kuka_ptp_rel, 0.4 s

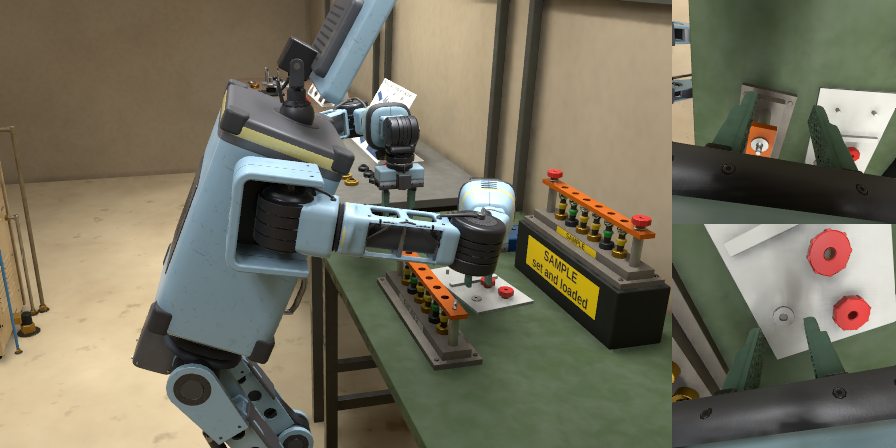R joints 103 9 -88 82 -99 90 -23, 501 11 57, 0 0 -100, 100 10 0, 38. L joints 114 51 -82 134 96 -96 -1, 352 195 157, 0 0 -100, 99 10 0, 50. Torso joints 440. Base. Camera -1 -1346 731, 12 93 -36, 99 -13 0

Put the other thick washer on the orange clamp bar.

R: PTP_REL {A1 -0.87, A2 -0.16, A3 -0.57, A4 -0.45, A5 -0.75, A6 -0.85, A7 -0.18}
L: PTP_REL {A1 -0.01, A2 0.02, A3 0.00, A4 -0.03, A5 -0.01, A6 0.00, A7 -0.05}
